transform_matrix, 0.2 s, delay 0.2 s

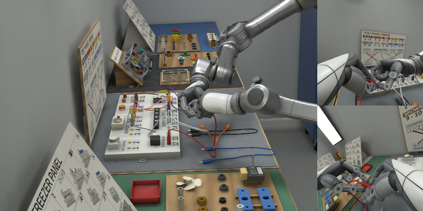R 585 222 123, -35 79 -50, 91 41 0, 0, tips 18 40 123, 19 63 124, 7 48 68, -11 47 61. L 579 239 138, 29 -68 -68, -93 -4 -36, 0, tips 17 -40 134, 17 -61 136, 7 -49 68, -11 -47 60. Base. Camera 664 1783 734, 3 -94 -34, -100 -2 -5
right matrix: -0.207 0.913 -0.352 0.585 0.459 0.409 0.789 0.222 0.864 0.002 -0.503 0.123; gripper: 0.000; thumb: 0.018 0.040 0.123; index: 0.019 0.063 0.124; middle: 0.007 0.048 0.068; ring: -0.011 0.047 0.061
left matrix: -0.215 -0.934 0.287 0.579 -0.734 -0.039 -0.678 0.239 0.644 -0.356 -0.677 0.138; gripper: 0.000; thumb: 0.017 -0.040 0.134; index: 0.017 -0.061 0.136; middle: 0.007 -0.049 0.068; ring: -0.011 -0.047 0.060
base: 0.000 0.000 0.000

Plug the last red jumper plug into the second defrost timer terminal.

right matrix: -0.207 0.913 -0.353 0.584 0.459 0.409 0.789 0.222 0.864 0.001 -0.503 0.123; gripper: 0.014; thumb: 0.017 0.030 0.122; index: 0.018 0.074 0.123; middle: 0.007 0.048 0.075; ring: -0.011 0.044 0.068
left matrix: -0.216 -0.933 0.287 0.579 -0.734 -0.038 -0.678 0.239 0.644 -0.357 -0.677 0.138; thumb: 0.022 -0.077 0.115; index: 0.025 -0.024 0.115; middle: 0.007 -0.048 0.068; ring: -0.012 -0.047 0.060
